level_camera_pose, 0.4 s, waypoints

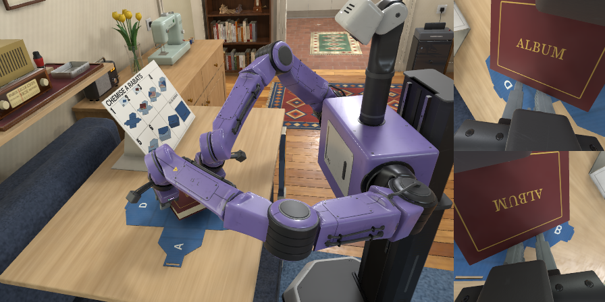R -110 631 805, -24 88 41, -45 -47 76, 22. L -229 628 734, -23 89 40, 45 46 -76, 22. Base. Camera 685, -4 54 84, 100 7 0
R472658451476588541455453576022 L443657434477589540545546424022 B500500500

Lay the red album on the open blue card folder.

R468657454463588529434453558022 L449657431467589533567546442022
